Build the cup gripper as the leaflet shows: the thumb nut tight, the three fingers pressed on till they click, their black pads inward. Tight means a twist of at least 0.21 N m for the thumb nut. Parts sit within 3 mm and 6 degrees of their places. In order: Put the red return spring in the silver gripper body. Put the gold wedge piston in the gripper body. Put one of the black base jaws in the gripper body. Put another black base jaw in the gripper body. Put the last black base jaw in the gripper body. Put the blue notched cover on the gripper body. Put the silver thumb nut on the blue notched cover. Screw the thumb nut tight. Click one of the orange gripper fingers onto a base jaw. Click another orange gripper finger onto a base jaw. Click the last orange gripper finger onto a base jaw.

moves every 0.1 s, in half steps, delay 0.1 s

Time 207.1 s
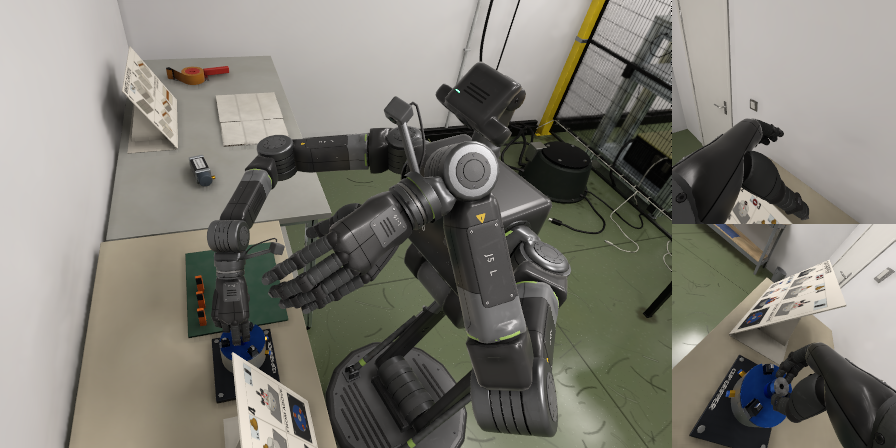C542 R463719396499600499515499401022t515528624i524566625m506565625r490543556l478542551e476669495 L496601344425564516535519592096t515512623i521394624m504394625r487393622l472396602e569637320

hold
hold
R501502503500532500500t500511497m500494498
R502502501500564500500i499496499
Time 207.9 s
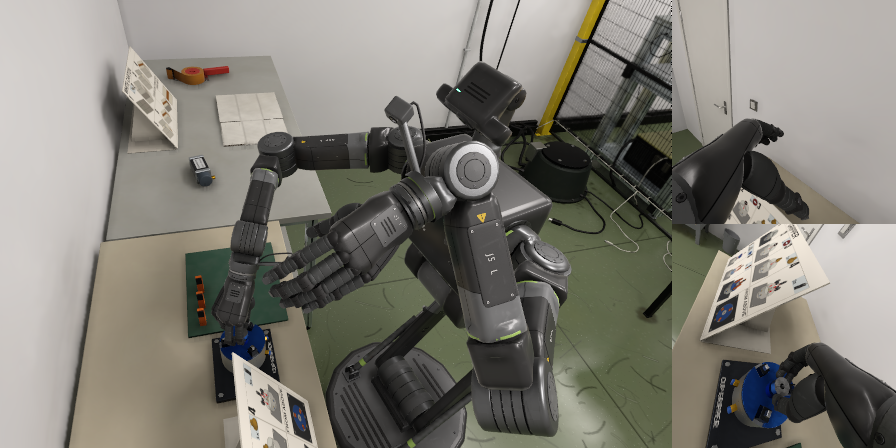C542 R464720395499600500468500405021t514529624i524565625m506566625r490543556l478542551e476669497 L496601344425564516535519592096t515512623i521394624m504394625r487393622l472396602e570637320

R502500501500608500500
R500500500499612502500
R500500500499610502500e508516410
R502500501499594502500
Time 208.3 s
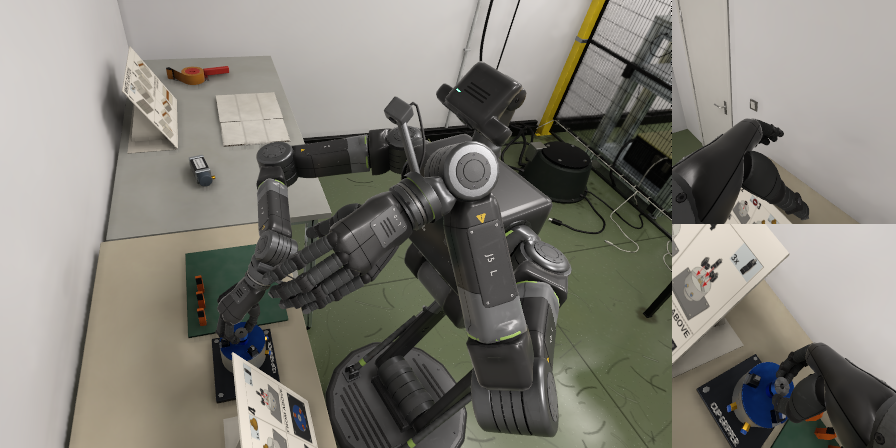C542 R464721395499600500416500446021t514529624i524565625m506565625r490543556l478542551e477672488 L496601344425564515535519592096t515512623i521394624m504394625r487393622l472396602e570637320

R501500503501572503500t503511497
R501500503502542501500
hold
hold
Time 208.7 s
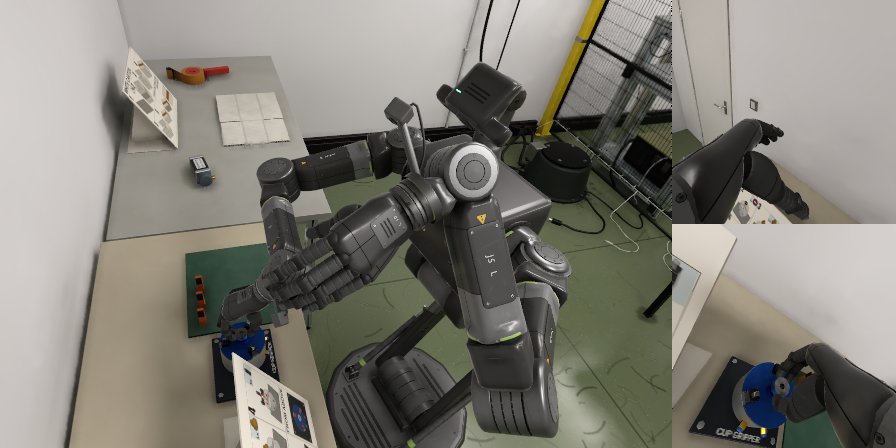C542 R464721395499600501400499493021t514529624i524565625m506565625r490543556l478542551e478674476 L496601344425564516535519592096t515512623i521394624m504394625r487393622l472396602e569637320

R501500503500502500500
hold
hold
R499500502498500499500t501505499i499498500m500497499
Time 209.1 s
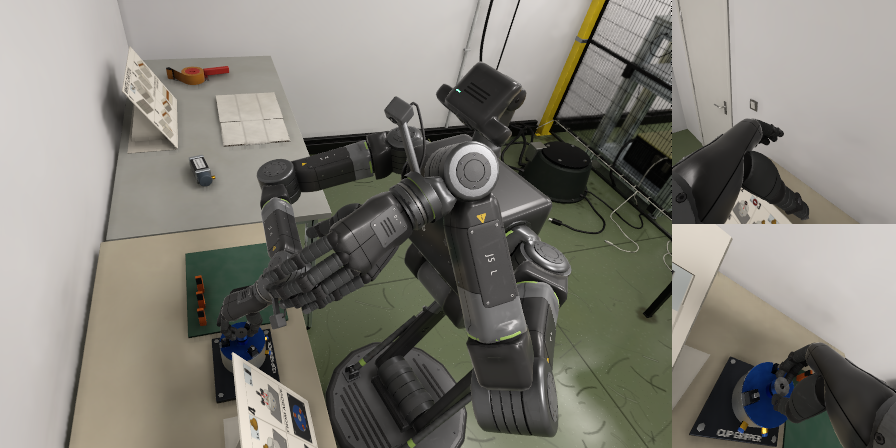C542 R464721395499600501400499495021t515529624i524565625m506565625r490543556l478542551e479674475 L496601344425564516535519592096t515512623i521394624m504394625r487393622l472396602e569637320

R496500503t501500500i500500501m500499500
R496498503498500499500t500499500i500501500m500501500
R495498502t500499500i500502500m500502500
R492496503t500499500i500503499m500503500
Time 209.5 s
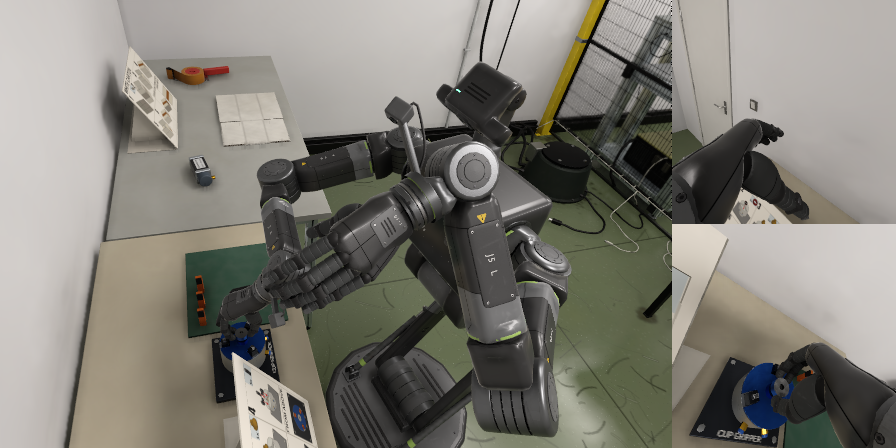C542 R463721395500600500400500495024t514526624i524566625m506566625r490543556l478542551e478674475 L496601344425564516535519592096t515512623i521394624m504394625r487393622l472396602e569637320

R490494502t500499500i500504500m500504500
R488494503t501493500i500509500m500509500r500498503l501498502
R488496503t501487499i500514500m500513500r500497504l500499502
R488498503t501485499i500512500m500512500r500498506l501498505
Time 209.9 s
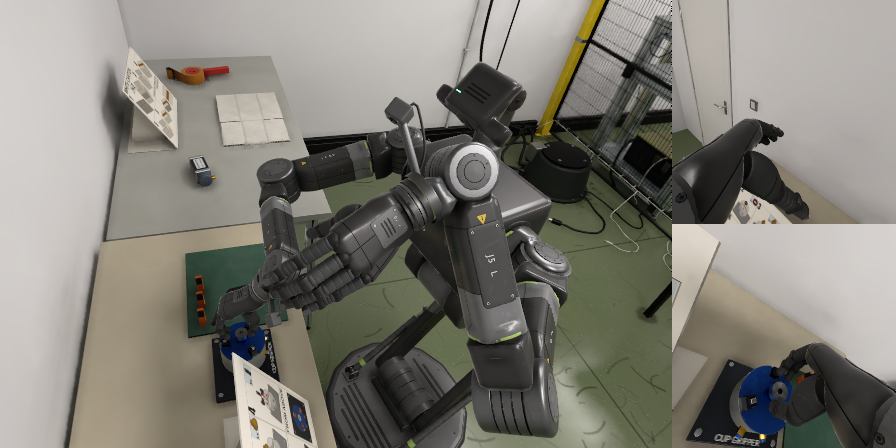C542 R461720395500600500400500495039t514518625i524573625m506573625r490542557l478541552e478674475 L496601344425564516535519592096t515512623i521394624m504394625r487393622l472396602e569637320

R487500500i500512500l500499503
R484502492t500497500i500504500l501498504
R479500483t500502500r500500502l501499503e502492483
R477500482t500504501r500500502
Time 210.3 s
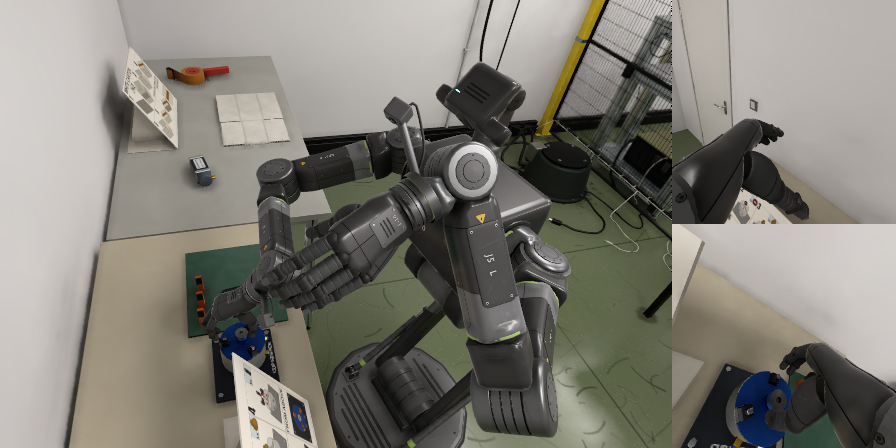C542 R458721393500600500400500495063t514505624i524584625m506583625r490540563l479538557e478674474 L496601344425564516535519592096t515512623i521394624m504394625r487393622l472396602e569637320

R474498490r500500502
R473498500t501509501r500500502l500500501
R471498510t500512500
R475500519t498514500l500501501
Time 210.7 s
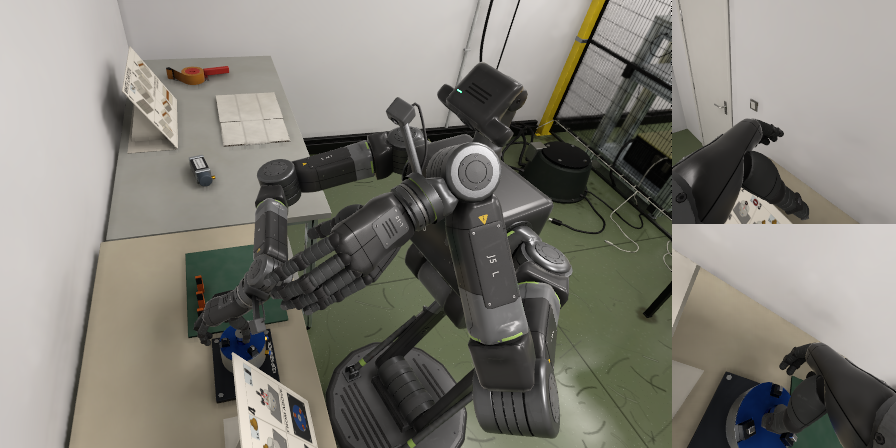C542 R454720391500600500400500495066t519502624i524584625m506583625r490540565l479538559e479673473 L496601343425564516535519592096t515512623i521394624m504394625r487393622l472396602e570637320

R481500529t495515500r500500501
R495500533t491511499
R503500535t489508500
R515502528t487500500
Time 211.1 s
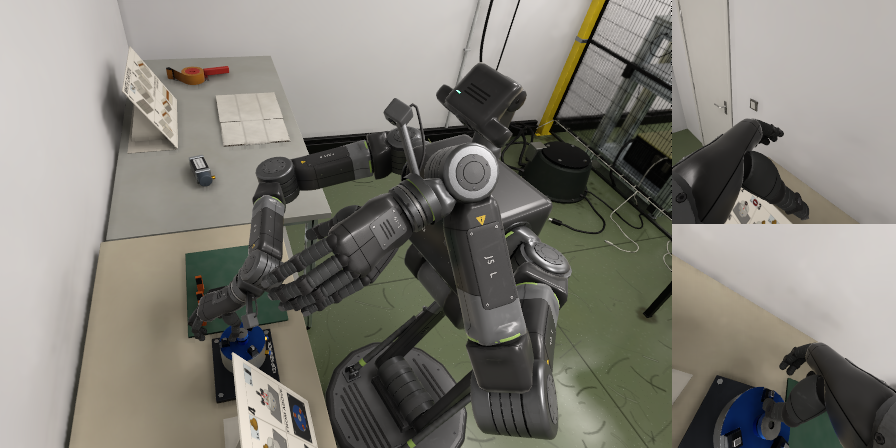C542 R451720395499600500400499496048t521520624i524584625m506583625r490540566l479539559e478673476 L496601343425564516535519592096t515512623i521394624m504394625r487393622l472396602e569637320

R524502519t490494500
R528500507t494491500
R529500496t497489500
R522500486t501490500
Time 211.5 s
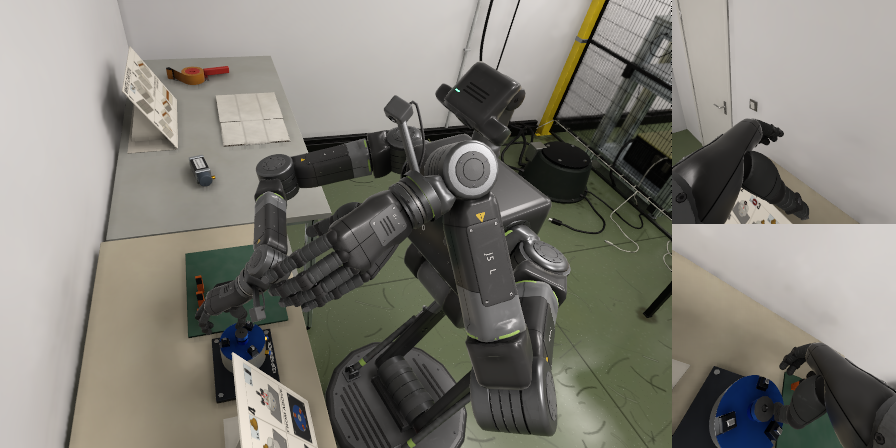C542 R454721398499600500400499496050t508518623i524584625m506583625r490540566l479539559e478673479 L496601344425564516535519592096t515512623i521394624m504394625r487393622l472396602e569637320

R517500479t504491501
R508498475t507492501
R500496473t510496501
R488496479t513500501e502490479
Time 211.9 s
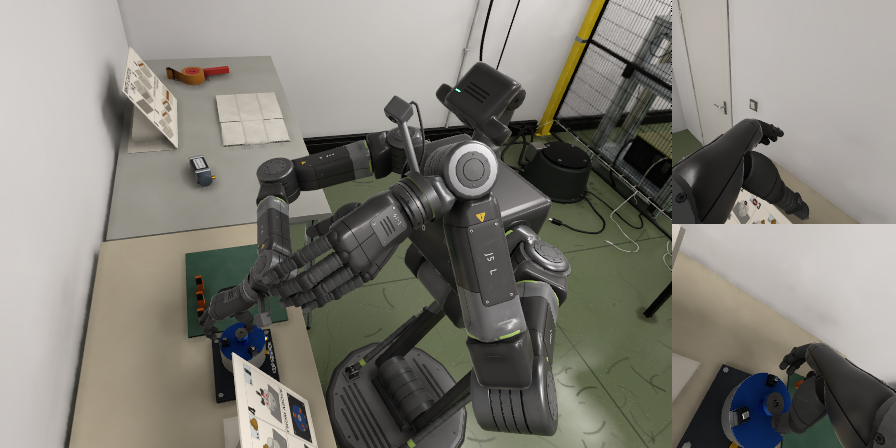C542 R457721395500600500400500495064t505504623i524584625m506583625r490540566l479539559e478674476 L496601344425564515535519592096t515512623i521394624m504394625r487393622l472396602e569637320

R480496486t513505501
R473496496t510509501
R472498507t504511501
R478498518t500512500
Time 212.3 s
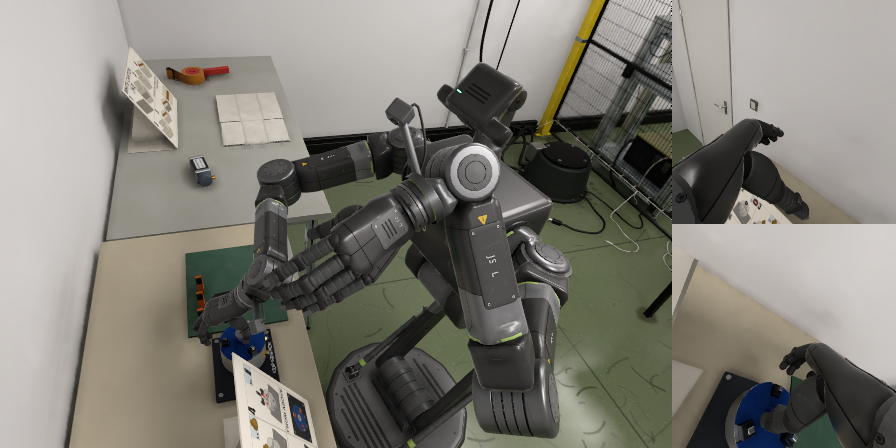C542 R454721391500600500400500495066t521502624i524584625m506583625r490540566l479539559e479673473 L496601343425564516535519592096t515512623i521394624m504394625r487393622l472396602e570637320

R485498526t497512500
R494498530
R502500532
R512500530t490500500
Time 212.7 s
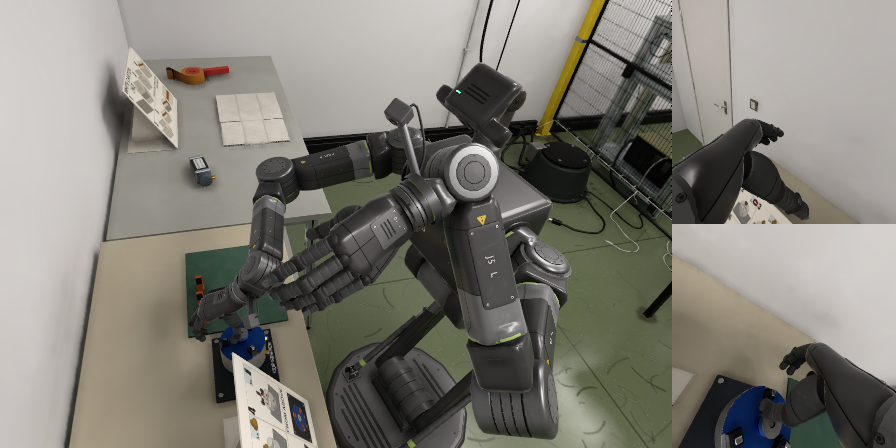C542 R451721394499600500400499496051t528517624i524584625m506583625r490540566l479539559e478673475 L496601343425564516535519592096t515512623i521394624m504394625r487393622l472396602e569637320

R523502522t488494501
R528504511t486489501
R531504500t485484501
R528504487t490480501
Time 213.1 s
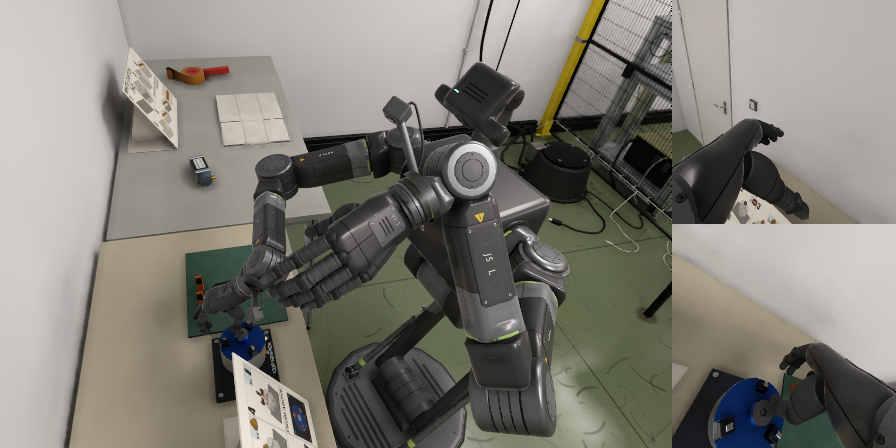C542 R453720398499600500400499497042t514526623i524584625m506583625r490540566l479539559e477673479 L495601344425564516535519592096t515512623i521394624m504394625r487393622l472396602e569637320

R524502478t496479500
R510500474t502484500
R499498475t506491500
R487498480t508497500
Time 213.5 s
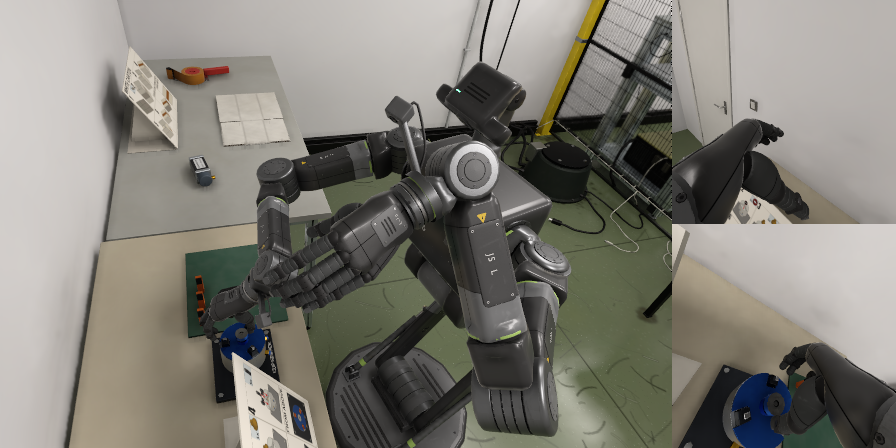C542 R457721394500600500400500495066t506502623i524584625m506583625r490540566l479539559e478674476 L496601344425564516535519592096t515512623i521394624m504394625r487393622l472396602e570637320

R481498489t508502501
R477498498t508506501
R474498507t506510501e496490507
R475498519t503513500
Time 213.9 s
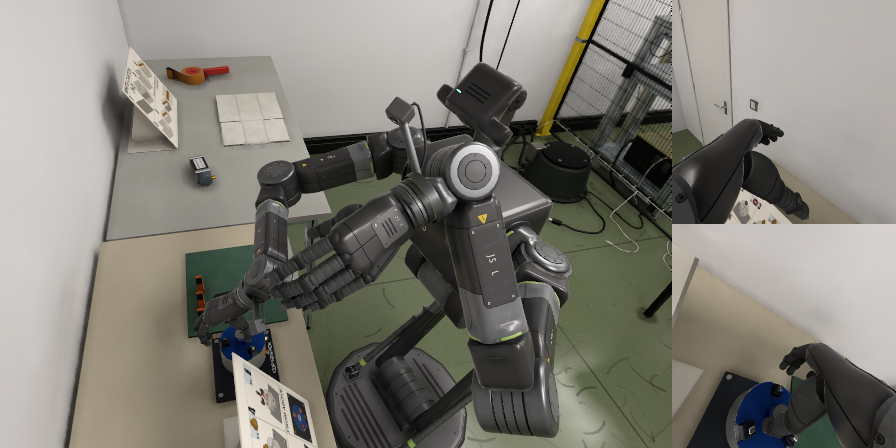C542 R454721391500600500400500495070t517498624i524584625m506583625r490540566l479539559e479674473 L496601344425564516535519592096t515512623i521394624m504394625r487393622l472396602e570637320

R481498526t499514500
R490500533t494515500
R501500534t493511500
R510500534t490511500
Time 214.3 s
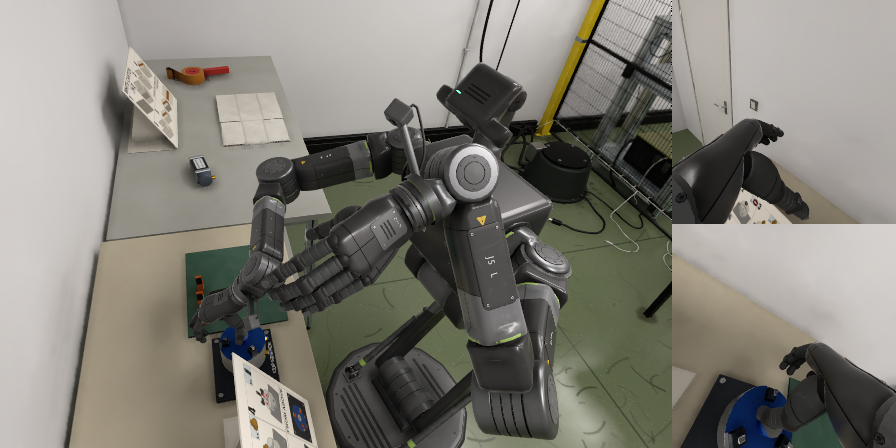C542 R452721394500600499400500496061t529507624i524584625m506583625r490540566l479539559e478673475 L496601343425564516535519592096t515512623i521394624m504394625r487393622l472396602e569637320

R515500529t485510501
R518500522t481507501
R519502516t477503501
R517502506t475499500
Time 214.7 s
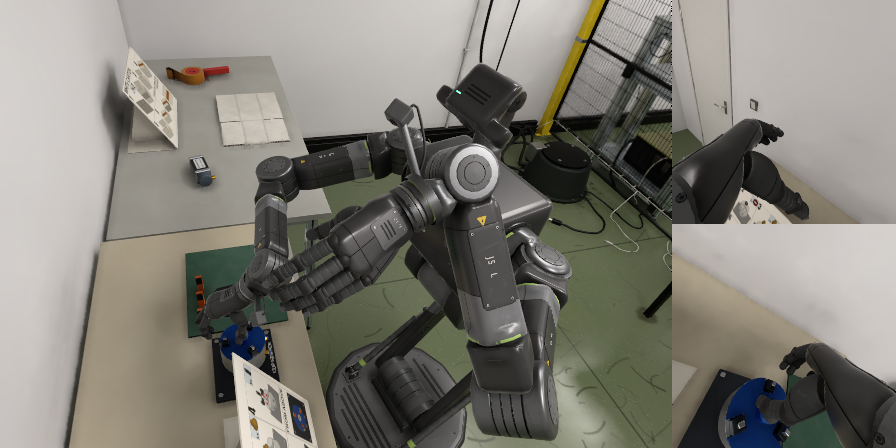C542 R455721395499600499400499496051t534518623i524584625m506583625r490540566l479539559e478673477 L496601343425564516535519592096t515512623i521394624m504394625r487393622l472396602e569637320

R513502500t472496500
R507504495t472492499
R498504495t472491499
R486502497t471494497
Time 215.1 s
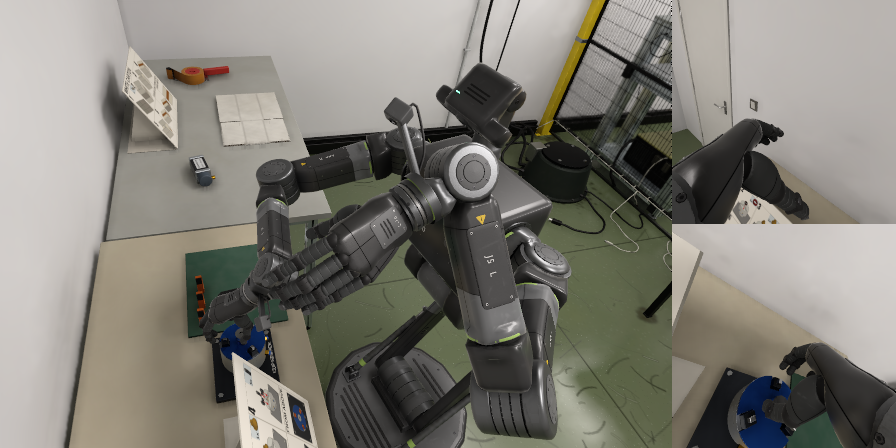C542 R457721392500600499400500496055t521513624i524584625m506583625r490540566l479539559e478674475 L496601344425564516535519592096t515512623i521394624m504394625r487393622l472396602e569636320

R476502499t476501496
R471500506t484507497
R467500513t491512498
R465498521t494516499
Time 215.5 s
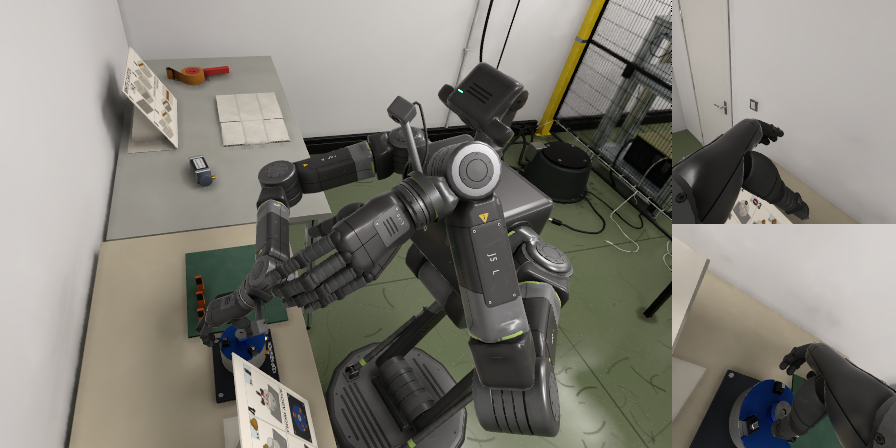C542 R456721391501600500400501495070t501498622i524584625m506583625r490540566l479539559e479674472 L497601344425564516535519592096t515512623i521394624m504394625r487393622l472396602e569637320

R466498528t497521499
R473498532t501525499
R492500525t511521501e495494524
R514500518t514502502
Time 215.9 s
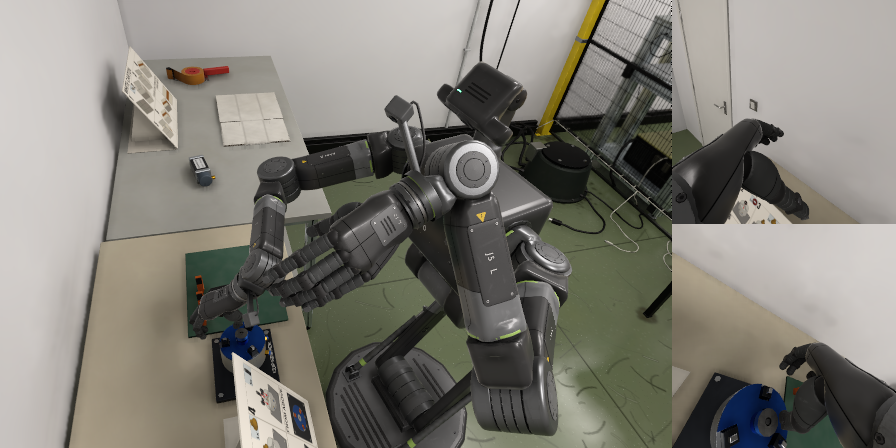C542 R451721396500600500400500496051t498517621i524584625m506583625r490540566l479539559e478673476 L495601344425564516535519591096t515512623i521394624m504394625r487393622l472396602e569637320

R523496513t514493503
R528496507t511491502
R526498497t508492502
R522500486t508491501
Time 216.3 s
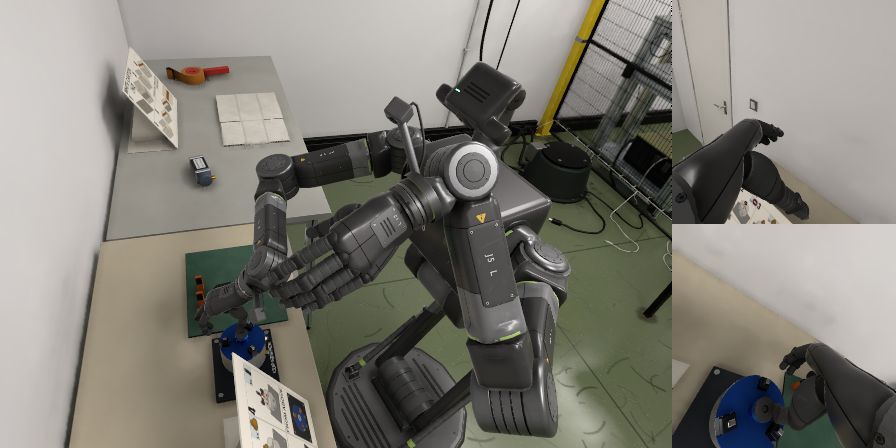C542 R454721398499600500400499496051t509517623i524584625m506583625r490540566l479539559e478673479 L496601344425564516535519592096t515512623i521394624m504394625r487393622l472396602e569637320

R520500477t509491501
R523498471t512493501
R523496471t513497501
R515496483t511502501
